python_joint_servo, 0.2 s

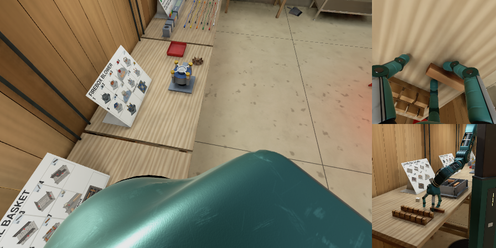R joints -120 29 51 -42 -72 -83, -100 455 21, -6 11 -99, -80 -60 -2, 67, tips 0 -65 152, 27 16 155, -25 15 154. Torso joints 837. Base. Camera 80 -46 856, 38 -35 -86, -67 -74 0
arm.servo_j([-2.094, 0.508, 0.881, -0.740, -1.265, -1.456])
arm.gripper.move(0.067)
arm.move_thumb(0.000, -0.065, 0.152)
arm.move_index(0.027, 0.016, 0.155)
arm.move_middle(-0.025, 0.015, 0.154)
torso.move(0.837)
base.move(0.000, 0.000, 0.000)

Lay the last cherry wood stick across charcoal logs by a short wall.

arm.servo_j([-2.093, 0.509, 0.874, -0.740, -1.261, -1.452])
arm.gripper.move(0.064)
arm.move_index(0.022, 0.013, 0.156)
arm.move_middle(-0.025, 0.014, 0.155)
